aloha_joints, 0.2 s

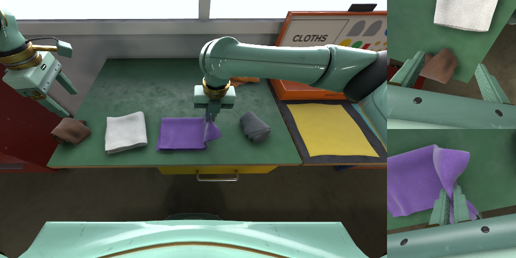R joints 97 23 -91 104 120 -107 116, 461 -57 897, 0 0 -100, -2 -100 0, 8. L joints 95 70 -73 110 137 -127 5, 457 367 982, 0 0 -100, -99 -17 0, 80. Torso joints 259. Base. Head 0 57. Camera 169 0 1280, 54 0 -84, 0 -100 0
[1.653, 1.221, -1.266, 1.925, 2.390, -2.219, 0.087, 0.73, 1.687, 0.403, -1.581, 1.812, 2.094, -1.874, 2.027, 0.07, 0.259, 0.000, 0.000, 0.000, 0.001, 0.999]

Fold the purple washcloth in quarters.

[1.652, 1.222, -1.266, 1.925, 2.390, -2.218, 0.086, 0.73, 1.769, 0.254, -1.650, 1.706, 2.190, -1.947, 2.104, 0.04, 0.259, 0.000, 0.000, 0.000, 0.004, 0.997]
